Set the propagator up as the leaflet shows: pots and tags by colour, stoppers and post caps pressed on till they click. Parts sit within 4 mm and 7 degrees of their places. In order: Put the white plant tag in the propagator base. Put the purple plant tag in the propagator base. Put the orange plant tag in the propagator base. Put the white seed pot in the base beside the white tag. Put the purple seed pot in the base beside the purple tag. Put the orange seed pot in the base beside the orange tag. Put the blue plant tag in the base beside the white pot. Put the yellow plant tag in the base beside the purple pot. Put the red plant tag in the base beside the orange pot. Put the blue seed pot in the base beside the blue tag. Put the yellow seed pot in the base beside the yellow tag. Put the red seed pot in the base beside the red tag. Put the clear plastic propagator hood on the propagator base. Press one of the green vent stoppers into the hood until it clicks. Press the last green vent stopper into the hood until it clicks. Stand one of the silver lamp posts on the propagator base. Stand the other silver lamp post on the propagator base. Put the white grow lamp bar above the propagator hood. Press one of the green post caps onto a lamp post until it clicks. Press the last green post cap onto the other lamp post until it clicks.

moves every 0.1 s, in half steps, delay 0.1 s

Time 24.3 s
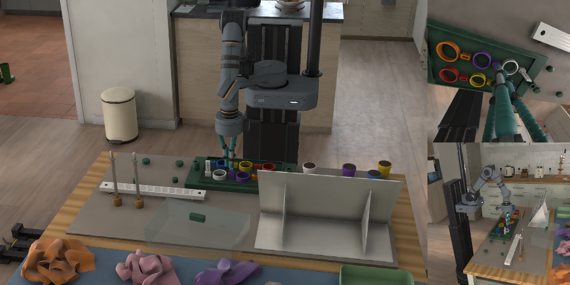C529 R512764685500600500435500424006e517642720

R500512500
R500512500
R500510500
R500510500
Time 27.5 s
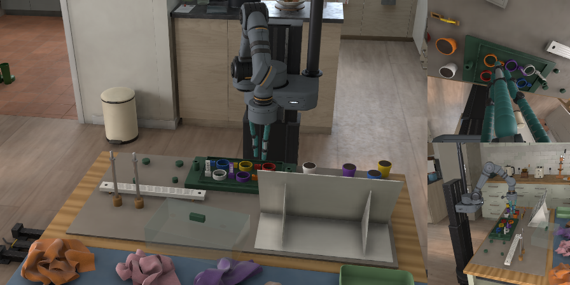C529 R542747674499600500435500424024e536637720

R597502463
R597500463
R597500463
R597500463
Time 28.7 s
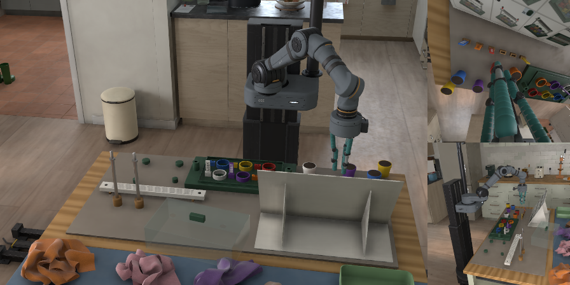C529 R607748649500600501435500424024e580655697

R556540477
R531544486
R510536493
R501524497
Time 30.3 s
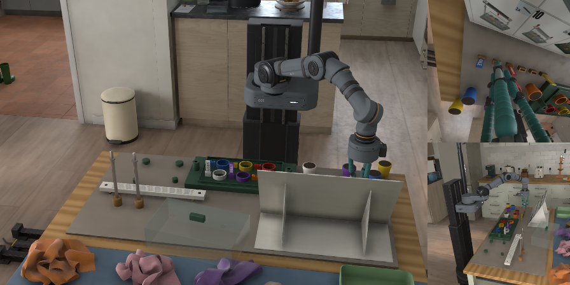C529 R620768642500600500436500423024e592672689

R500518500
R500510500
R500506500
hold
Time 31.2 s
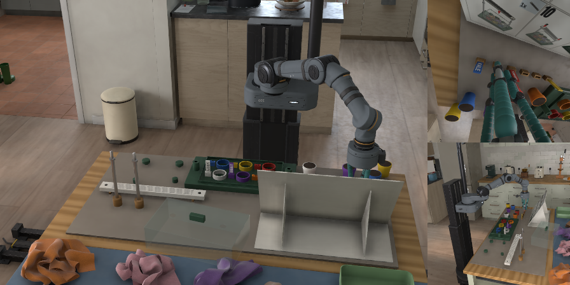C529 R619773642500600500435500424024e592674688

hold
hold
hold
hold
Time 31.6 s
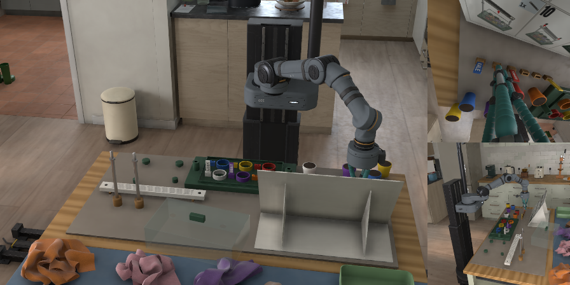C529 R619773642500600500435500424006e592674688

hold
R500482500
R500462500
R495440502
R487426506
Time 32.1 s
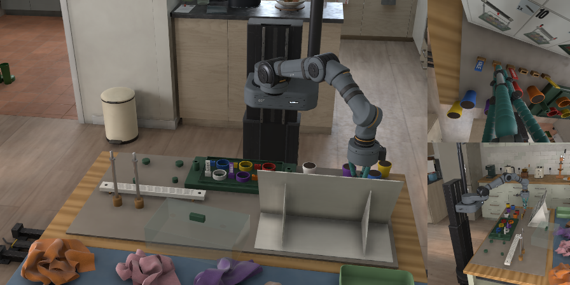C529 R620769642500600500435500424006e592672689

R474422512e471454519
R461428520
R442440526
R427454533
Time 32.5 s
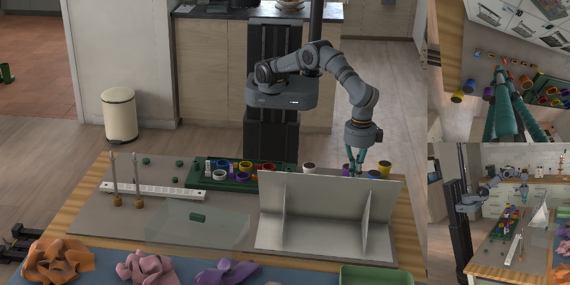C529 R614753645500600499435500424006e586661694

R416470538
R407482542
R403492544
R403498544
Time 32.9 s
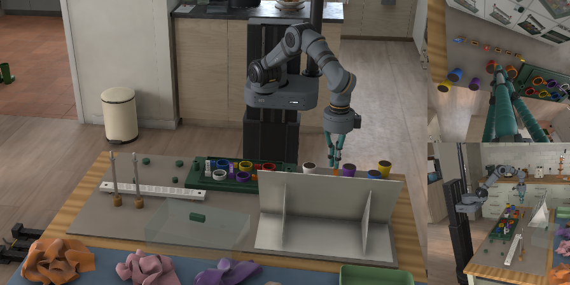C529 R596745653501600499435500424006e571649702

R403500544
R403500544
R405500543
R405500543
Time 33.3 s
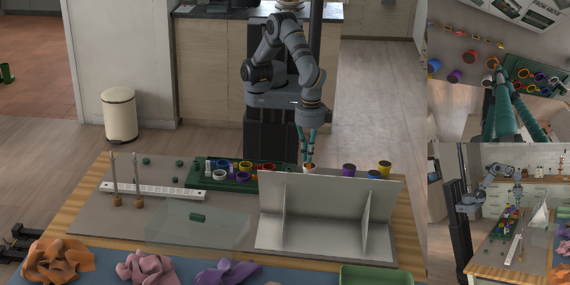C529 R575745662501600499435500424006e556641710

R403502544
R403504544501500502500
R405510543
R409518541
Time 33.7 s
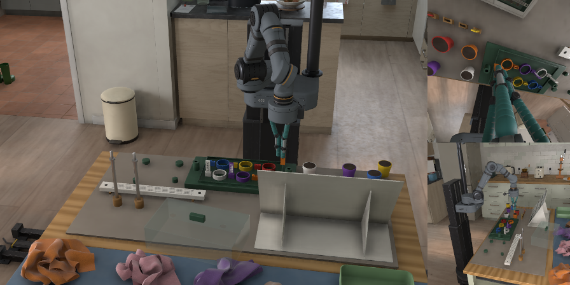C529 R554745672500600499435500424006e543637719

R420532536
R434544530
R458550519
R478548510
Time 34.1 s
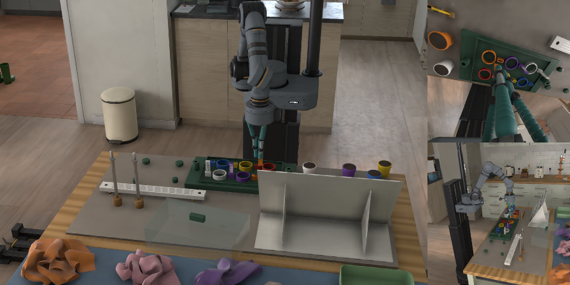C529 R536752680500600500435500424006e533637722

R493536503
R498522501
R500512500
R500506500
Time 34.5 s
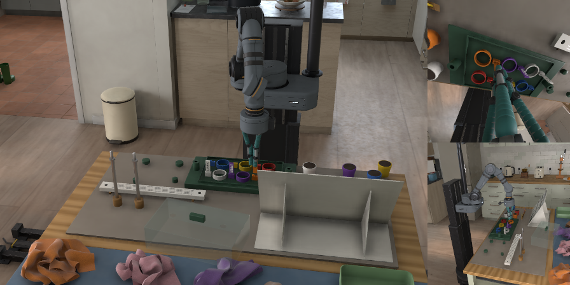C529 R533760681500600500435500424006e531640718

hold
hold
R500500500
R500502500
R502504499
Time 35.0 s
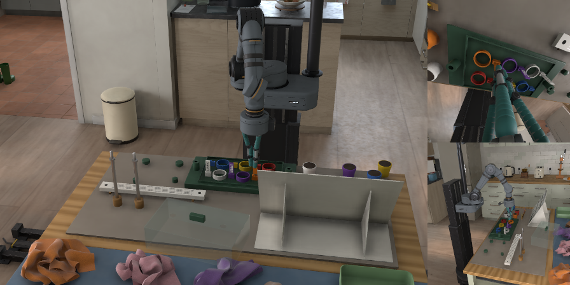C529 R533761681500600500435500424006e531640717

R502504499
R500504500
R500504500
R500504500
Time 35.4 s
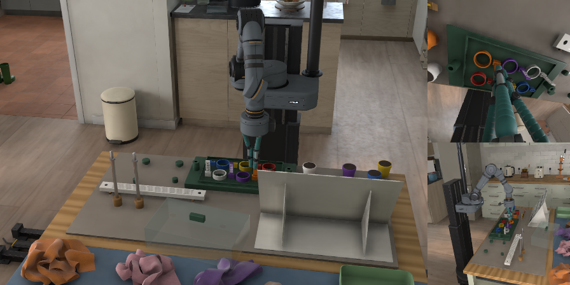C529 R533762681500600500435500424006e531641716

R500504500
R500504500
R500504500
R500504500
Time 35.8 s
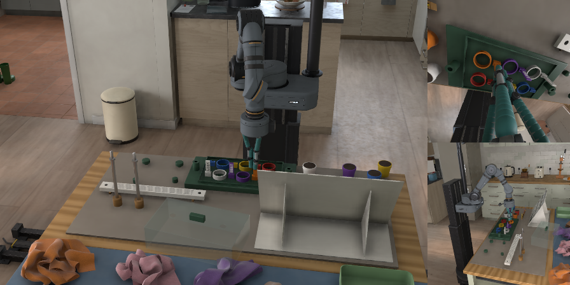C529 R533763681500600500435500424006e532641716

R500506500
R500510500
R500510500
R500510500
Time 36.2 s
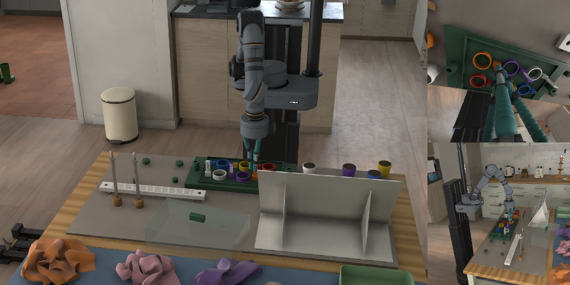C529 R533765681500600500435500424006e532642715

R500512500
R500512500
R500510500
hold
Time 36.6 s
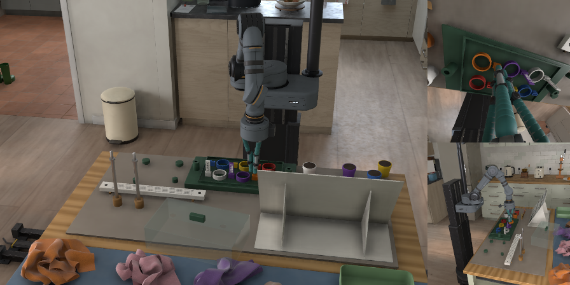C529 R533767681500600500435500424006e532643713

R500500500
hold
hold
hold
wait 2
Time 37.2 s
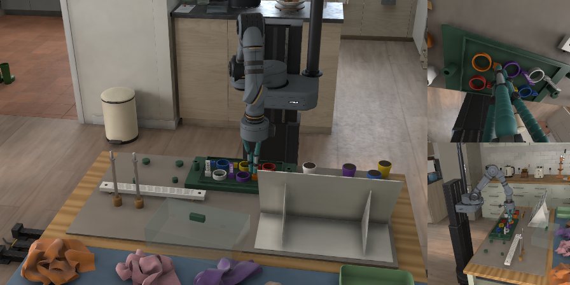C529 R533767681500600500435500424006e532644713

R500500500500500500512
hold
hold
hold
hold
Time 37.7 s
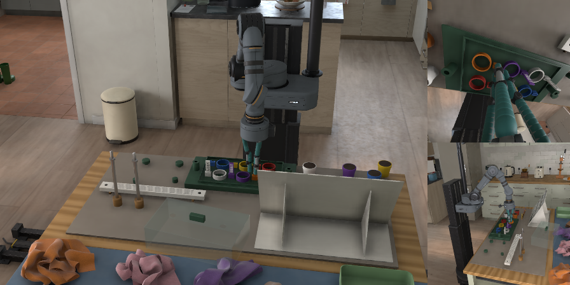C529 R533767681500600500435500424018e532644713

hold
R500486500500502500500
R503468501500504500540
R512452503500508500540
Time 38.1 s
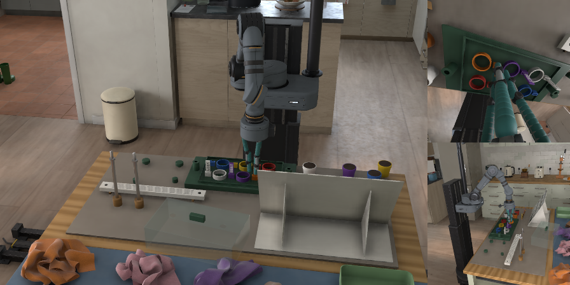C529 R533766681500600500435500424018e532643714

R527444507500514500540
R547448512500516500540
R566456516502518499535
R583470519503520501500
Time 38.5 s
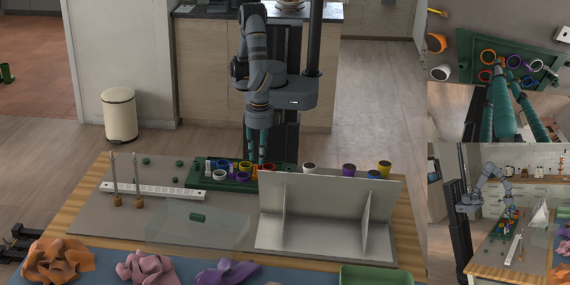C529 R539755683500600499428500431041e535636722

R593482522503522501500
R596492523500522500500
R597498524499522498500
R594504523501522497500
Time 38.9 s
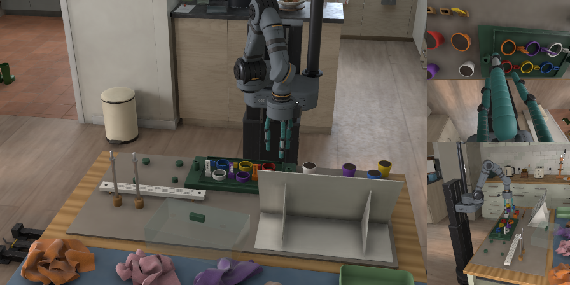C529 R559750687499600500418499443067e545633726

R594512523502522499500
R589522521502520499500
R578532517502520499500
R551540512499516498500
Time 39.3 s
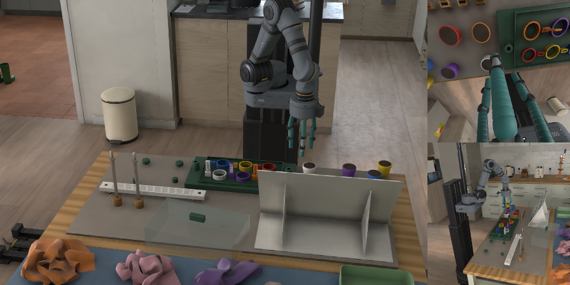C529 R579752692499600500409499458067e558634724

R527542507499512498500
R510534502
R502522499
R498514501
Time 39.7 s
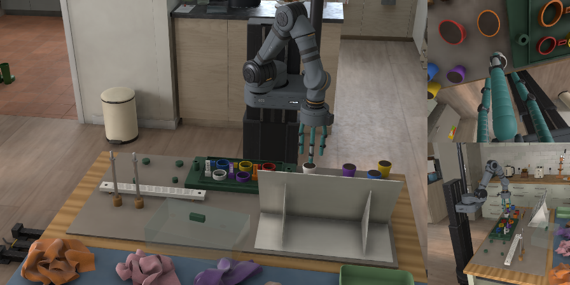C529 R587761694499600500406499466067e567638719

R498508501
hold
hold
R497522499
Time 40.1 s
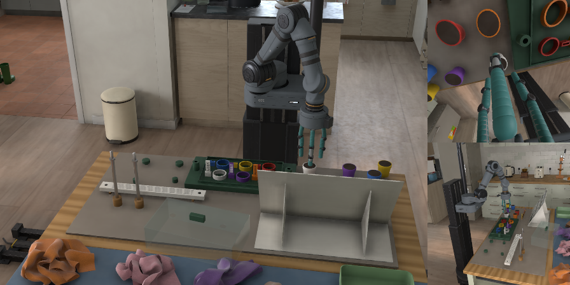C529 R587763694500600500406500466067e568639718

R495544498
R495544498
R499534498
R500522500
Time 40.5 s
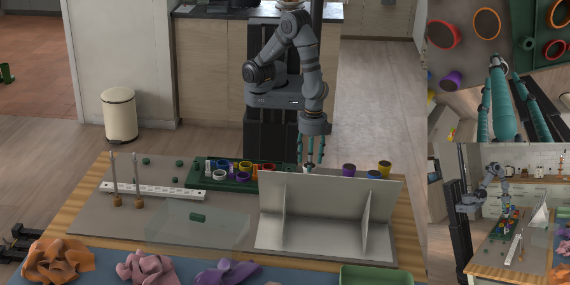C529 R586770694500600500406500466067e571643714

R500514500
R500510500
R498506501
hold
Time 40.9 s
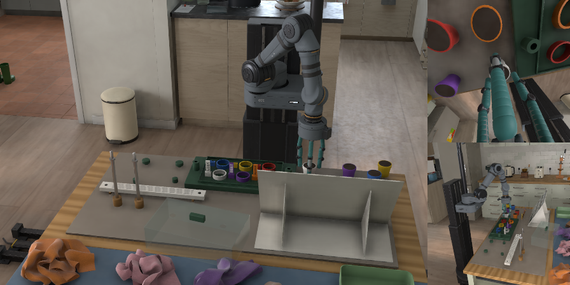C529 R586774694500600500406500466067e572646712

R500500500
hold
R502500499500500500479
hold
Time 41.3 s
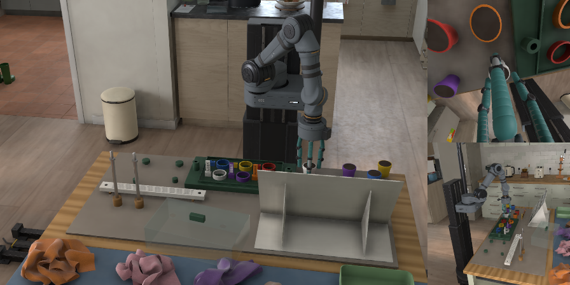C529 R586774694500600500406500466067e572646712

R500500500
hold
hold
hold
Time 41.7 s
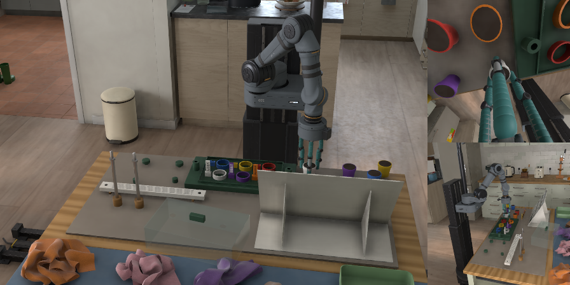C529 R586774694500600500406500466050e572646712

hold
hold
R500484500
R500466500
R498444501
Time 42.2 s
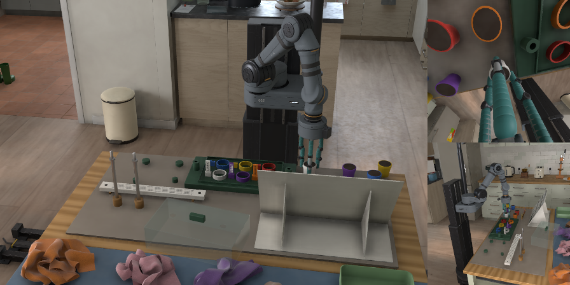C529 R586772694500600500406500466049e572645712

R498424501
R498410501
R494408501
R473426499
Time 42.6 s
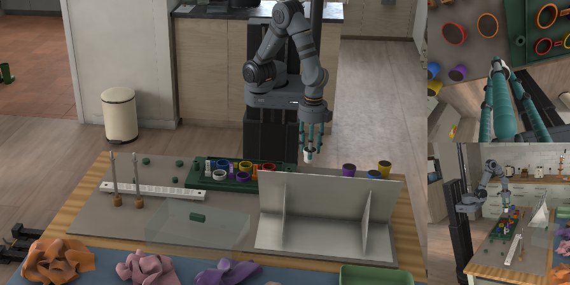C529 R586755694500600500406500466049e564636722

R450450496
R424476493
R406492492
R399500491
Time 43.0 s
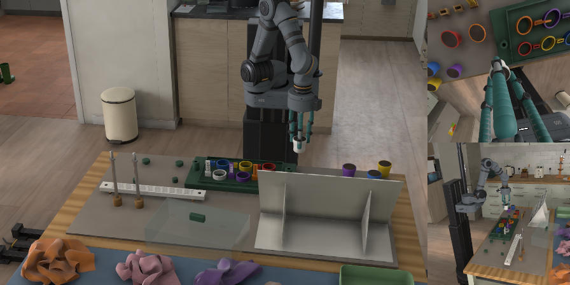C529 R573745693500600500406500466049e553631730

R400500492
R400500492
R400500492
R397500491
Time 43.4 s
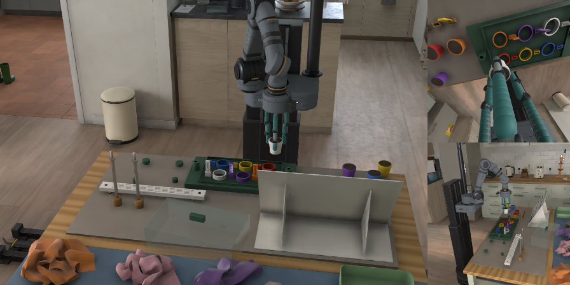C529 R551745691500600500406501466049e541631732

R397500491
R399500491498500501500
R401500490
R400500492
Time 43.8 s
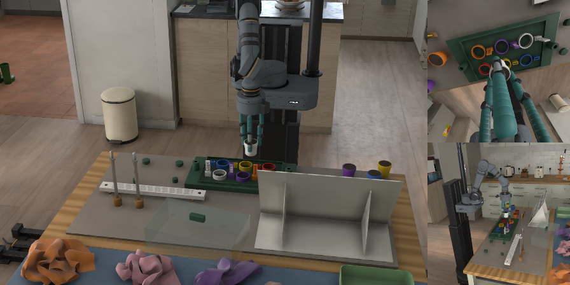C529 R528745689501600500406501466049e530632733

R400500492
R407506494
R421514494
R449534494
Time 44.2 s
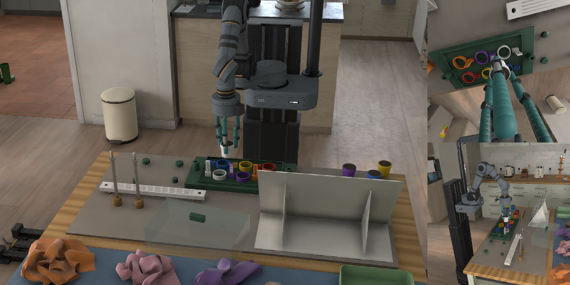C529 R507746688501600500406501466049e519634731

R477554497
R495560498
R500552500
R501536502
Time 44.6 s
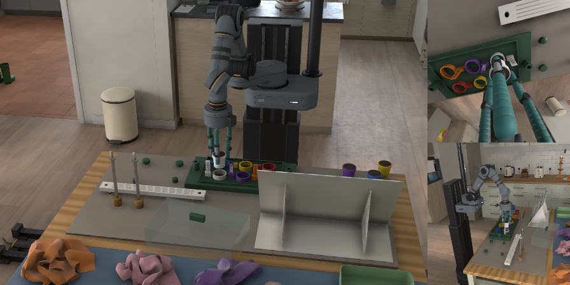C529 R502758687500600500406501466049e514639725

R500522500
R500512500
hold
hold
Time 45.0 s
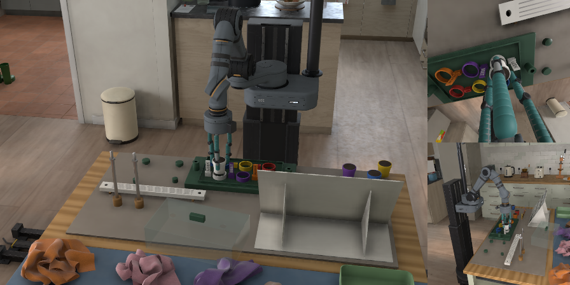C529 R502762687500600500406500466049e513642721

R501500502
hold
hold
hold
R499504498
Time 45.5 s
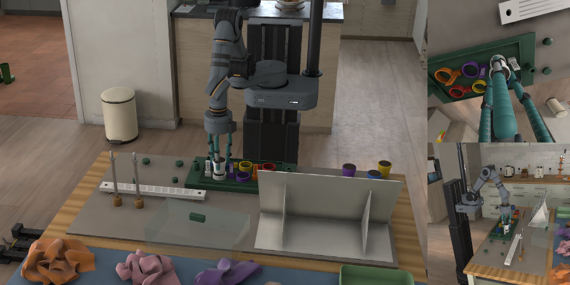C529 R502763687500600500406500466049e513642721

R499508498
R500510500
R500510500
R501510502
